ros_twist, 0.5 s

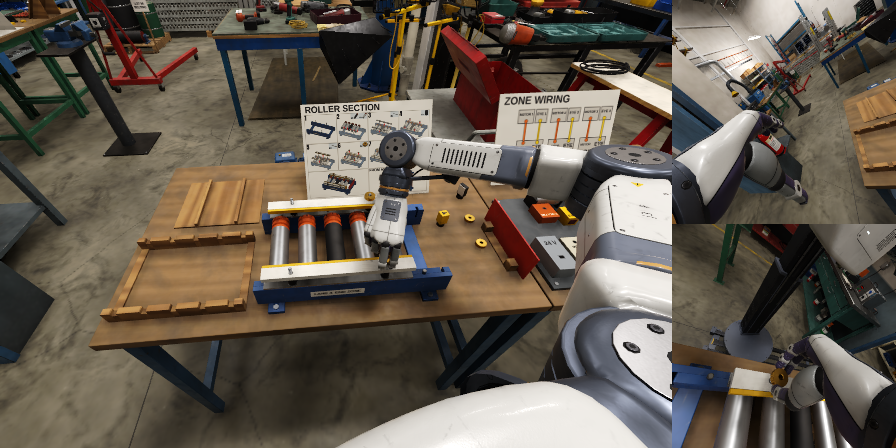R 410 -312 153, 0 0 -100, -74 67 0, 23, tips 15 27 124, 24 65 126, 5 65 126, -10 43 56, -22 41 51. L 441 395 484, 42 0 -91, -91 0 -42, 96, tips 15 12 123, 21 -106 124, 4 -106 125, -13 -107 122, -28 -104 102. Base. Camera 121 -37 654, 61 -31 -72, -45 -89 0

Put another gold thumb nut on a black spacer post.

right_twist: {linear: {x: 0.002, y: 0.001, z: -0.007}, angular: {x: 0.00, y: 0.00, z: 0.00}}
right_gripper: {position: 0.008}
right_thumb: {thumb_x: 0.000, thumb_y: 0.000, thumb_z: 0.000}
right_index: {index_x: 0.000, index_y: 0.000, index_z: 0.000}
right_middle: {middle_x: 0.000, middle_y: 0.000, middle_z: 0.000}
right_ring: {ring_x: 0.000, ring_y: 0.000, ring_z: 0.000}
right_little: {little_x: 0.000, little_y: 0.000, little_z: 0.000}
left_twist: {linear: {x: 0.000, y: 0.000, z: 0.000}, angular: {x: 0.00, y: 0.00, z: 0.00}}
left_gripper: {position: 0.096}
left_thumb: {thumb_x: 0.000, thumb_y: 0.000, thumb_z: 0.000}
left_index: {index_x: 0.000, index_y: 0.000, index_z: 0.000}
left_middle: {middle_x: 0.000, middle_y: 0.000, middle_z: 0.000}
left_ring: {ring_x: 0.000, ring_y: 0.000, ring_z: 0.000}
left_little: {little_x: 0.000, little_y: 0.000, little_z: 0.000}
cmd_vel: {linear: {x: 0.000, y: 0.000}, angular: {z: 0.000}}
